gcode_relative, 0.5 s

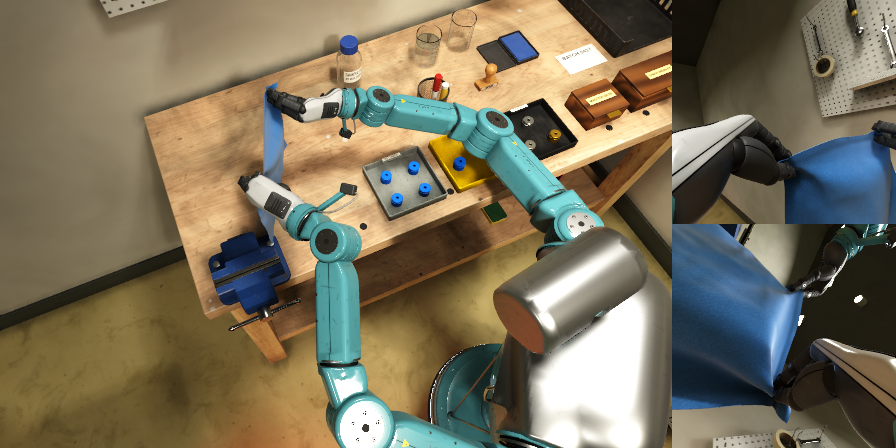R 803 -258 1152, 100 -2 6, -1 86 51, 0, tips 11 42 124, 22 48 125, 2 51 127. L 740 -59 1160, 59 -51 -63, -79 -20 -58, 0, tips 12 -42 124, 21 -48 125, 5 -51 125. Camera 406 324 1919, 19 -41 -89, -93 -37 -3

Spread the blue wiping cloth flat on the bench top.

T1 G91 G1 X17.7 Y-8.1 Z-2.5 A4.0 B2.7 C-1.7 S0.0
T2 G91 G1 X16.7 Y-9.9 Z-4.3 A1.6 B-0.3 C-0.5 S0.3
